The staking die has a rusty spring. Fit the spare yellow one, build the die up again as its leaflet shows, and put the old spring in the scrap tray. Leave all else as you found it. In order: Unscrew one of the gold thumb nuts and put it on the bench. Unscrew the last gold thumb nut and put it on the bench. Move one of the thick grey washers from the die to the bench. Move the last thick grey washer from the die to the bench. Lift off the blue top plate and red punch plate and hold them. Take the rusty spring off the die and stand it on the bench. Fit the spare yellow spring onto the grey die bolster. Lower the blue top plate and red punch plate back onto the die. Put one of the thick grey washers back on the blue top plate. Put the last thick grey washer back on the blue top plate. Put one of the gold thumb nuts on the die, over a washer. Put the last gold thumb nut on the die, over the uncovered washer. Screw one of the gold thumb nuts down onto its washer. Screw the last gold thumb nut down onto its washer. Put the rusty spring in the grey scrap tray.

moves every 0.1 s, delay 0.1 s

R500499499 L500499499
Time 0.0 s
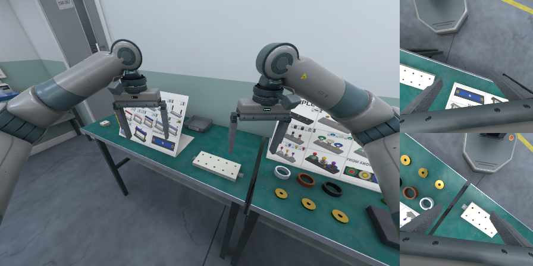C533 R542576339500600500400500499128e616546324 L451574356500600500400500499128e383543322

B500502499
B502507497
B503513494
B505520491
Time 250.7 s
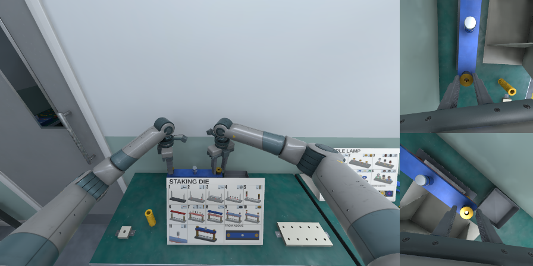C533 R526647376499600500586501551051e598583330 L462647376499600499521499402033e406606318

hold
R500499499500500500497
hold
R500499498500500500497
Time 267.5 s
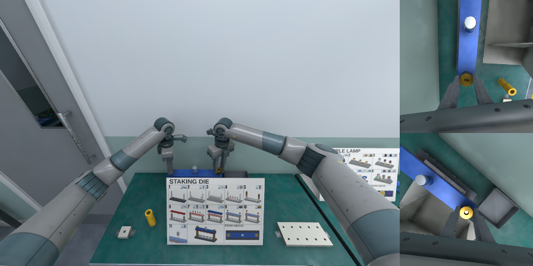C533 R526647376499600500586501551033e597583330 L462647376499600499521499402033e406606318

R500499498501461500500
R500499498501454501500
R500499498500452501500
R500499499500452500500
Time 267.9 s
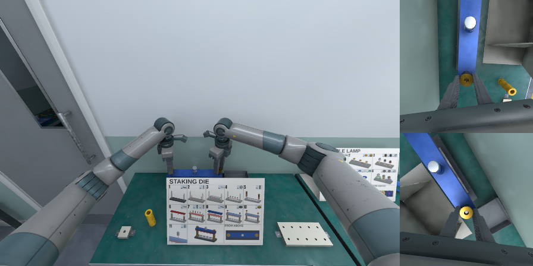C533 R526647376499600500554501584033e598581330 L462647376499600499521499402033e406606318

R499499499500452500500
R499499499500452500500
R500499499500452500500
R500499498500452501500
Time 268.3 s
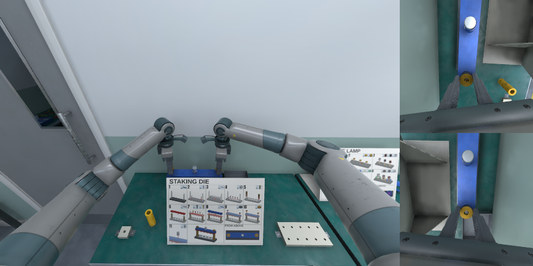C533 R526647376499600499497501600033e598579330 L462647376499600499521499402033e406606318

R500499498500451501500
R500499499500451501500
R500499499501452500500
R500499499501452500500
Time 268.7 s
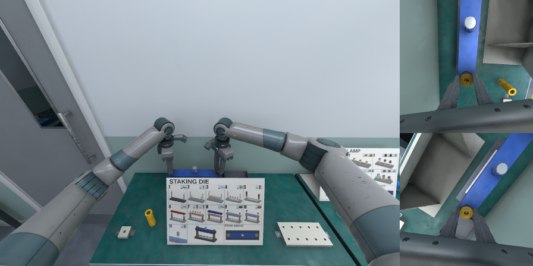C533 R526647376499600499441501581033e598578330 L462647376499600499521499402033e406606318

R500499498500452500500
R500499498500451500500
R500498499500451500500
R500498499500452500500
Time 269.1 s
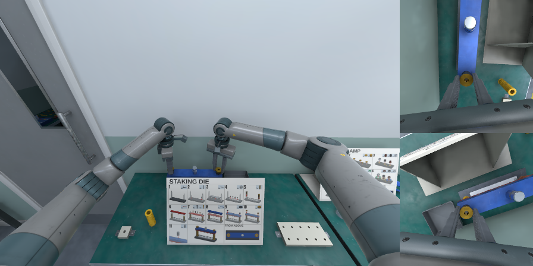C533 R526647376500600499406500534033e598576331 L462647376499600499521499402033e406606318

R500498499500452500500
R500499499500452501500
R500499499500452501500
R500499499500461501500
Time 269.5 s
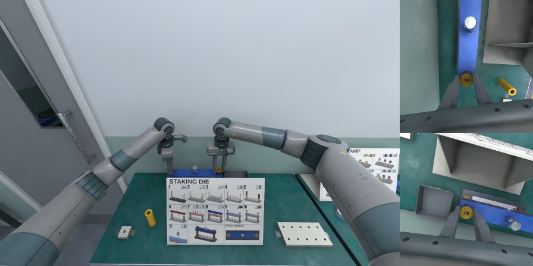C533 R526647376500600499402500482033e598575331 L462647376499600499521499402033e406606318

R500498499501476500500
hold
hold
hold
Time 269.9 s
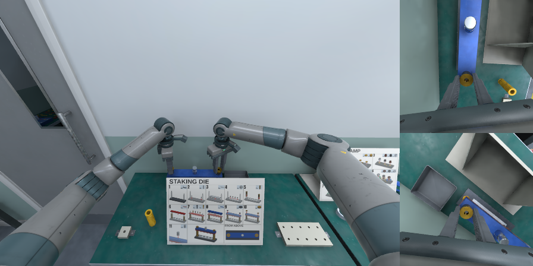C533 R526647376500600499414500449033e598574331 L462647376499600499521499402033e406606318

R500499498
R500499499
hold
R500498499
hold
R500497499
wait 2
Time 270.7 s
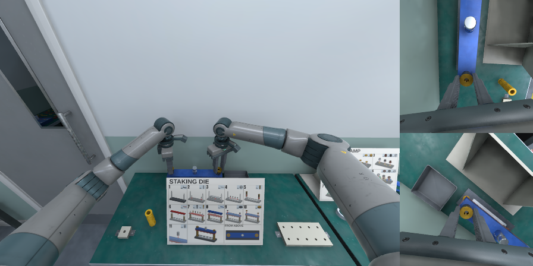C533 R526646376500600499414500449033e598574331 L462647376499600499521499402033e406606318

R500498499
hold
R500497499
hold
R500497499
R500497498
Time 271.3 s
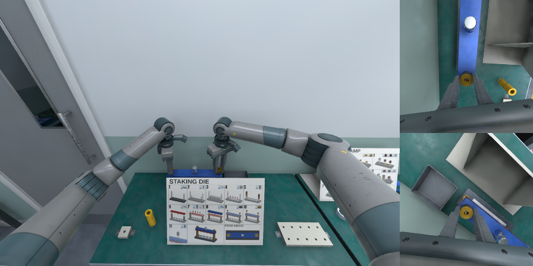C533 R526646376500600499414500449033e598574331 L462647376499600499521499402033e406606318

hold
hold
R500499499
hold
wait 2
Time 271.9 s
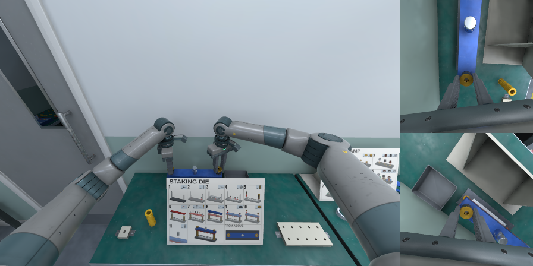C533 R526646376500600500414500449033e598574331 L462647376499600499521499402033e406606318

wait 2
R500496499500500500495 L500496499500500500504
R500493499 L500493499e498491504
R500489499 L501489499e497486505
R500486498 L501485499e496483506
R500483498 L501483498e497483506
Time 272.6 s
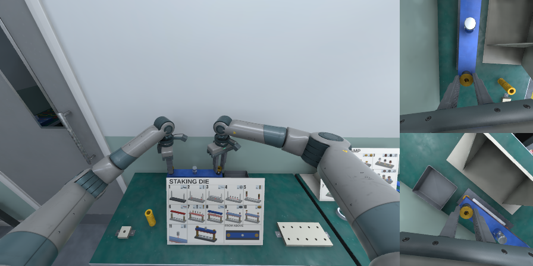C533 R526644376500600499414500449033e598573331 L462645376499600499521499402033e405604319

R500483498 L500483498e496484506
R500486499 L500485498e497485505
R500490499 L500489499e498487505
R500493499500500500504 L500493499e499491503
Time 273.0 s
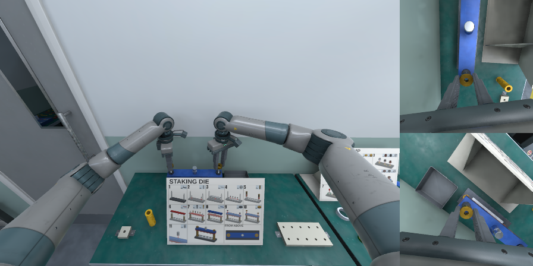C533 R526639376500600500414500449033e598570331 L462640376499600499521499402033e403598321

hold
hold
hold
hold
hold
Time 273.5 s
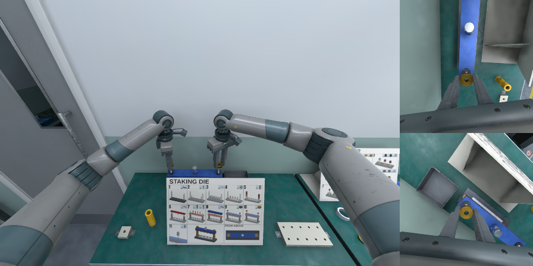C533 R526637376500600499414500449033e598569331 L462638376499600499521499402033e402596321

R505499499 L498499499500502500500e498496501
R511499499500502500500 L495499499500505500500e494492500
R521500500500504500500 L490499499500510500500e487486500
R529500500500506500500 L486499499500513500500e483482499
R536501499500507500500 L483499499500516500500e480479498
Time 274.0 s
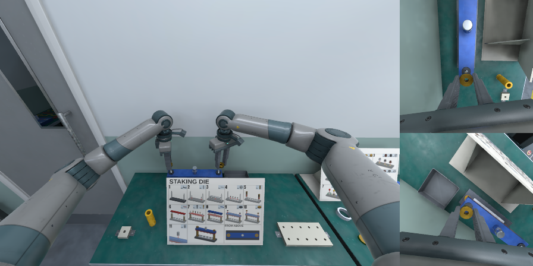C533 R529637376500600499413500451033e601569330 L460639376499600499515499401033e400594321

R540500499500508500500 L482498500500518499500e480477497
R542499499500508500500 L481498500500519499500e481478496
R543499500500508500500 L481499500500519499500e484484495
R543499500500508500500 L480499500500519499500
